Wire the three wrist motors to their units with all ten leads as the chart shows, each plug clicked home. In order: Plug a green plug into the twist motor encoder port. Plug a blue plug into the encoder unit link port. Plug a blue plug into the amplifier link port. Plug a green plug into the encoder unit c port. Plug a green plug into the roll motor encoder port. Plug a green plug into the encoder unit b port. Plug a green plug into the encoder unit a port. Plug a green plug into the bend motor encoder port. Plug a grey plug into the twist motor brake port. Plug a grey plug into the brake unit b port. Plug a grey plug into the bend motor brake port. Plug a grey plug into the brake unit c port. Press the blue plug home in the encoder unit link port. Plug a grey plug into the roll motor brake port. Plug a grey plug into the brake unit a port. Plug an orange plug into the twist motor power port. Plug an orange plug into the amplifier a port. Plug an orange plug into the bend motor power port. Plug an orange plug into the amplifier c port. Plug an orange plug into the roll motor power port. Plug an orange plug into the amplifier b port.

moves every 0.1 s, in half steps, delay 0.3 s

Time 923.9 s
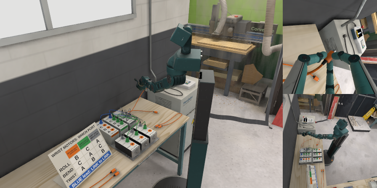C529 R500757746528567569594467494017t500482652i512507650m484509652e525701645

Rm507493496
Rm507493496
R501498497t500507497i497498499m509493495
R506500493497502503500t500508497i496497499m510492495
R512502486494506507500i497498499m509491495
R520502474488508512500t499510496i496498498m511490493
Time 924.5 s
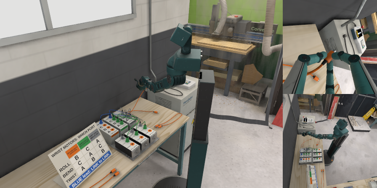C529 R500757746528567569594467494017t500482652i512507650m484509652e525701645

R526504463483508516500t499511495i495497497m512489492
R533504458482510518500t499512495i494496497m513488492
R535502455482510518500t499513494i493496496m514487491
R535500453484508518500t499514494i493496496m516486490
